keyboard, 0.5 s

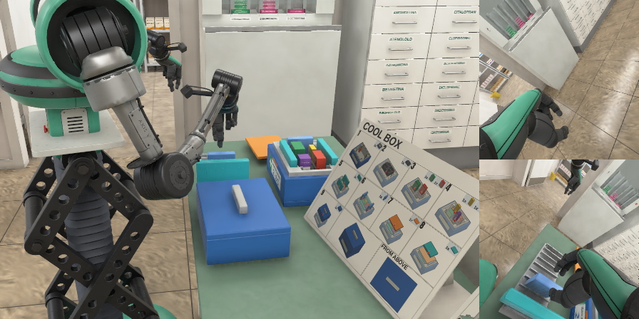R -54 482 1203, 1 100 0, -12 0 99, 32, tips 14 24 125, 24 70 126, 6 71 126, -10 40 66, -21 39 60. L -244 458 1677, 0 100 0, -34 0 -94, 11, tips 16 -28 124, 15 -66 126, 6 -43 74, -10 -40 66, -21 -40 60. Base. Camera 630, 0 41 91, 100 -1 0

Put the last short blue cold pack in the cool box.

R> a1 f10 w1 L> x1
